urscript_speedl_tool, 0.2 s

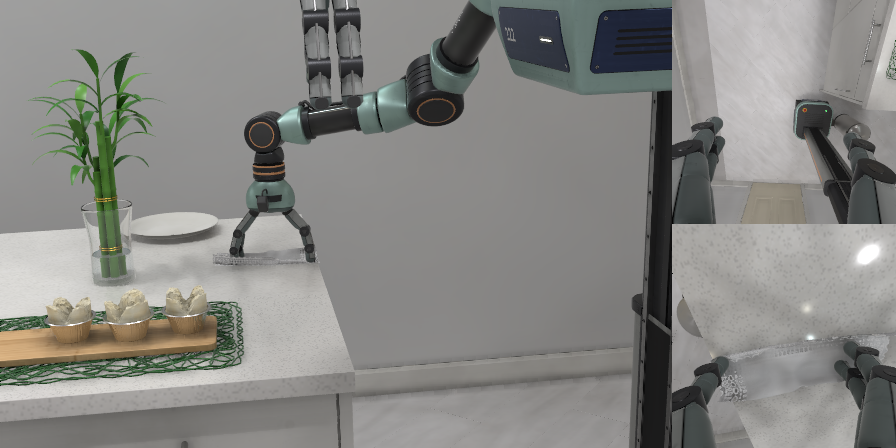R -137 490 1667, -1 100 -1, -100 -1 7, 121, tips 0 -70 145, 12 72 145, -12 64 147. L -11 72 738, 0 100 0, -12 0 99, 126, tips 0 75 145, 12 -74 147, -12 -74 147. Camera 1415, -1 25 97, 100 4 0

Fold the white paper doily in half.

speedl(in_tool([0.000, 0.000, 0.000, 0.00, 0.00, 0.00]), a=5) # right
rq_move(0) # right
set_thumb([0.000, 0.005, 0.001]) # right
set_index([0.000, -0.009, 0.006]) # right
set_middle([0.000, 0.008, -0.001]) # right
speedl(in_tool([0.000, 0.000, 0.000, 0.00, 0.00, 0.00]), a=5) # left
rq_move(0) # left
set_thumb([0.000, 0.000, 0.000]) # left
set_index([0.000, 0.000, 0.000]) # left
set_middle([0.000, 0.000, 0.000]) # left
